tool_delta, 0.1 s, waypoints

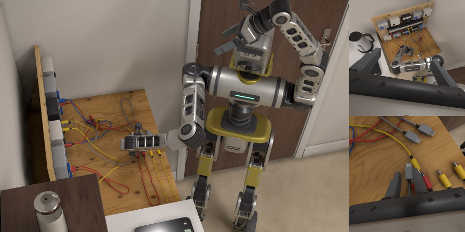R -104 1626 1387, 1 81 59, 100 0 -1, 26. L 197 911 1232, -73 67 14, 29 12 95, 110. Base. Camera 1646, 3 71 70, 100 -5 0

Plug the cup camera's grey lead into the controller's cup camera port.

R501494504501500500499 L501500501499502499500 B500500500
